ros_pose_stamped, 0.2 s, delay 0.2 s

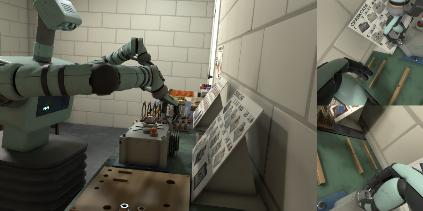R 497 192 980, 0 0 -100, 80 60 0, 12, tips 11 27 104, 18 51 105, 3 51 105. L 365 361 1093, 0 0 -100, -98 19 0, 66, tips 13 0 105, 20 -79 106, 5 -78 105. Camera 741 -872 1241, -26 95 -18, 96 28 6
right_pose: {position: {x: 0.4967, y: 0.1919, z: 0.9804}, orientation: {x: 0.448, y: 0.894, z: -0.002, w: 0.001}}
right_gripper: {position: 0.0115}
right_thumb: {thumb_x: 0.0107, thumb_y: 0.0266, thumb_z: 0.1042}
right_index: {index_x: 0.0179, index_y: 0.0506, index_z: 0.1050}
right_middle: {middle_x: 0.0035, middle_y: 0.0508, middle_z: 0.1050}
left_pose: {position: {x: 0.3648, y: 0.3610, z: 1.0925}, orientation: {x: -0.635, y: 0.773, z: -0.002, w: 0.001}}
left_gripper: {position: 0.0661}
left_thumb: {thumb_x: 0.0128, thumb_y: 0.0000, thumb_z: 0.1047}
left_index: {index_x: 0.0199, index_y: -0.0788, index_z: 0.1057}
left_middle: {middle_x: 0.0051, middle_y: -0.0785, middle_z: 0.1051}

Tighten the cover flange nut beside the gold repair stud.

right_pose: {position: {x: 0.4964, y: 0.1939, z: 0.9808}, orientation: {x: 0.753, y: 0.657, z: 0.000, w: 0.004}}
right_gripper: {position: 0.0000}
right_thumb: {thumb_x: 0.0149, thumb_y: 0.0379, thumb_z: 0.1012}
right_index: {index_x: 0.0171, index_y: 0.0431, index_z: 0.1024}
right_middle: {middle_x: 0.0037, middle_y: 0.0464, middle_z: 0.1032}
left_pose: {position: {x: 0.3644, y: 0.3613, z: 1.0927}, orientation: {x: -0.635, y: 0.773, z: -0.002, w: 0.001}}
left_gripper: {position: 0.0662}
left_thumb: {thumb_x: 0.0130, thumb_y: 0.0005, thumb_z: 0.1048}
left_index: {index_x: 0.0199, index_y: -0.0789, index_z: 0.1057}
left_middle: {middle_x: 0.0059, middle_y: -0.0786, middle_z: 0.1052}
